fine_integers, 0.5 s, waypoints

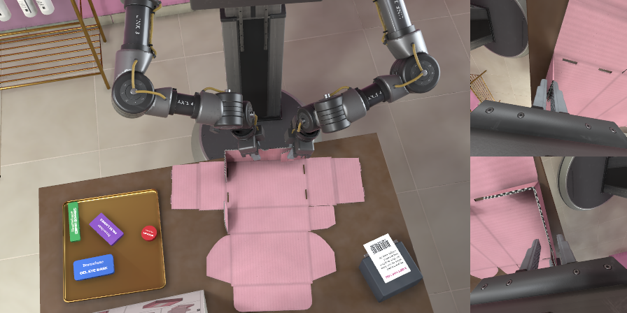R 410 -25 876, 0 23 -97, -100 1 0, 34. L 414 78 852, 0 -26 -97, 100 0 0, 9. Base. Camera 1203 -71 2391, -46 -1 -89, 6 100 -4
41012,-2539,87624,-20829,21105,2498,3351,41361,7825,85190,20818,20779,-2749,893,0,0,0

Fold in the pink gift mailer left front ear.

41020,-1815,84691,-20811,21092,2507,3351,41379,7844,84976,20859,20790,-2751,0,-2,0,2
